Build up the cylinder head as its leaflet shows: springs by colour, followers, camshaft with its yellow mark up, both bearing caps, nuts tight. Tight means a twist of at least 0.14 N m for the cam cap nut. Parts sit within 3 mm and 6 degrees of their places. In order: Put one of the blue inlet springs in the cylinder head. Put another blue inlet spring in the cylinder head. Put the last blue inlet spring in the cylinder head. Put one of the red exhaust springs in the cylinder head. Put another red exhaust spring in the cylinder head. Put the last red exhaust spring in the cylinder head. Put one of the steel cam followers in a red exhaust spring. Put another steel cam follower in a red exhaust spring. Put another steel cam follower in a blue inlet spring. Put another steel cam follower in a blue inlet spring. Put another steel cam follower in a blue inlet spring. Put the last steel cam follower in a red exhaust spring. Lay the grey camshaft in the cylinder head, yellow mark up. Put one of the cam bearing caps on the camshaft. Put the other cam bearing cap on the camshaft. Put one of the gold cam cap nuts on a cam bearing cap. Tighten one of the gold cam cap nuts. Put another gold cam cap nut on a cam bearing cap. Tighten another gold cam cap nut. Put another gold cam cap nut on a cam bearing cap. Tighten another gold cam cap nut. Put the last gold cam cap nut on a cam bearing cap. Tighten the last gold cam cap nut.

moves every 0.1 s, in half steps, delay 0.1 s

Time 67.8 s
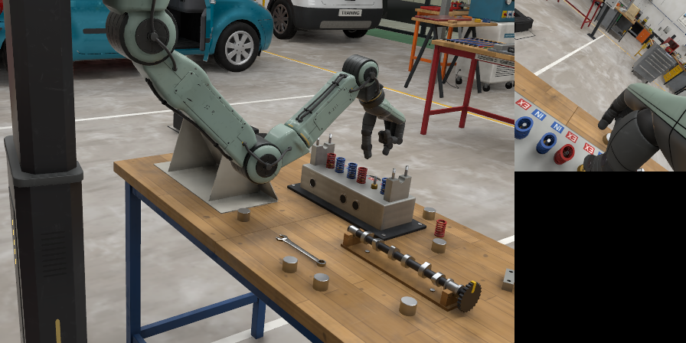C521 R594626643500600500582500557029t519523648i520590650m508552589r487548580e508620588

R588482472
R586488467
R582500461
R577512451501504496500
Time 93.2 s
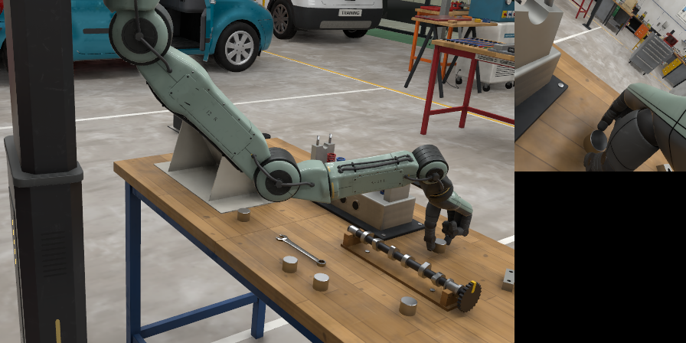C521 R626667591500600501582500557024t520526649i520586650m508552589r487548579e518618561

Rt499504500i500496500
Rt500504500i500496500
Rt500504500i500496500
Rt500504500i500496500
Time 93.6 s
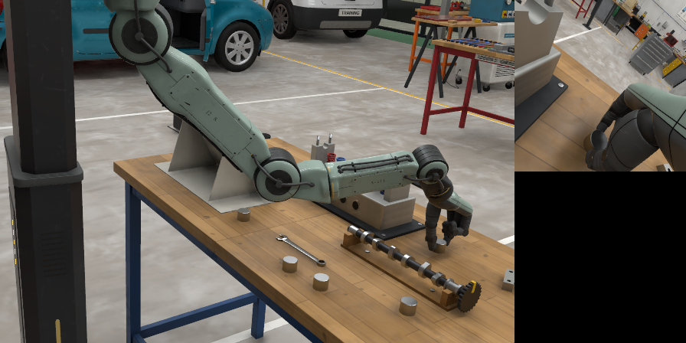C521 R626667591500600501582500557017t519531649i520582650m508552589r487548579e518618561

Rt500499500i500499500
Rt501506499i501494499m500500499r500500499
R500498500t501514497i502487497m500500496r500500497
R500486500t502520495i503482495r500500496
R503470499t502518495m500500496
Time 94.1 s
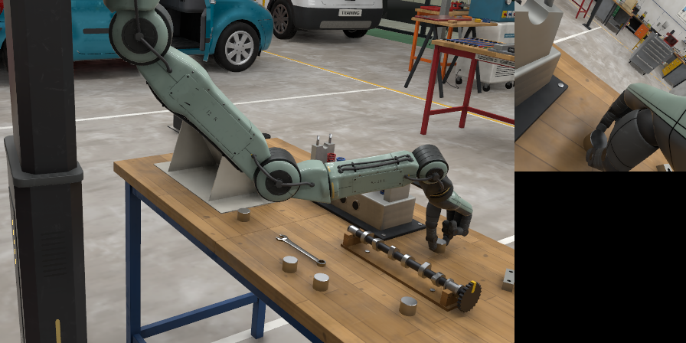C521 R626666591500600501582500557014t519533649i521579650m508552586r487548577e518618561

R503446499t502519495i503481495m500500496r500500497
R502428501m500500496r500500497
R500414500m500500496r500500497
R498408499m500500496r500501497
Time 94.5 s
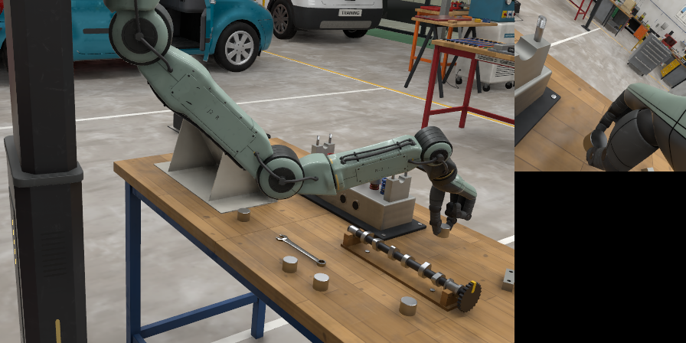C521 R626654590500600501582499557013t519533649i521579650m508552581r487548573e520616561

R494404504
R490402511m500501497r500501497
R482406526
R473416541
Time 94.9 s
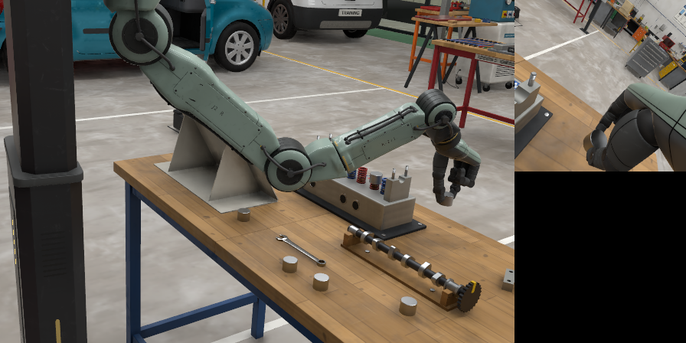C521 R625633592501600501582499557013t519533649i521579650m508553577r487550570e524612562

R463432557m500501499r500502498
R453448566
R447462570499498502500
R444472574
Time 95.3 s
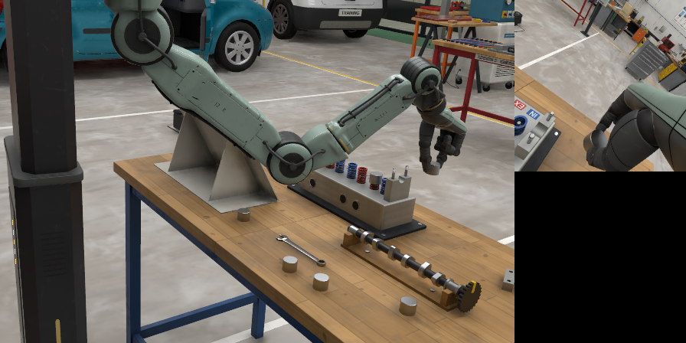C521 R616619605501600501582499557014t519533649i521579650m508554576r487552567e524611568

R441484577
R440494579
R440500579
R438504578
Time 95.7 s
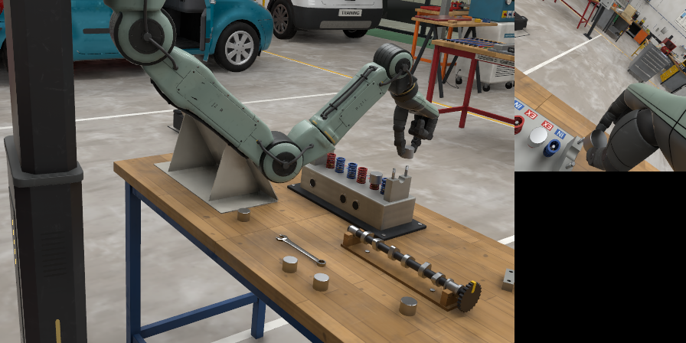C521 R603616621500600501582499558014t519533649i521579650m508554576r487552567e519614577

R442512575
R447522572t503519494
R453532566
R460538558
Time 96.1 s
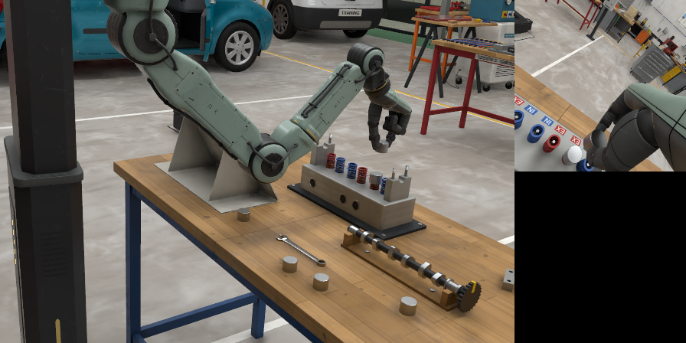C521 R591619638500600501582499558014t520534648i521579650m508554576r487552567e511618586

R473538541
R482534526
R489532513
R494532506
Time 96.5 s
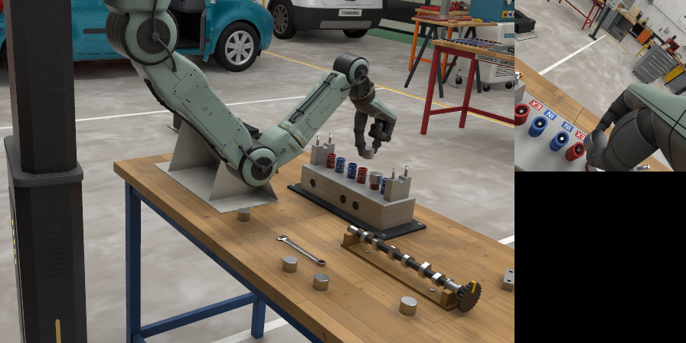C521 R585628646500600500582500558014t520534648i521579650m508554576r487552567e505622589

R495530502
R497524501
R500514500
hold
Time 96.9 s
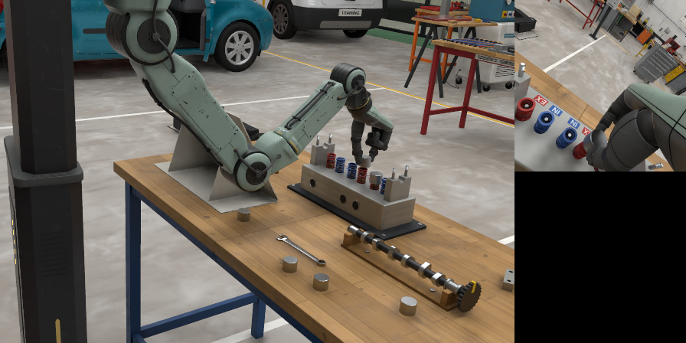C521 R584634647500600500582500558014t520534648i521579650m508554576r487552567e502624588

hold
hold
R496500499
R492502497
R494504498
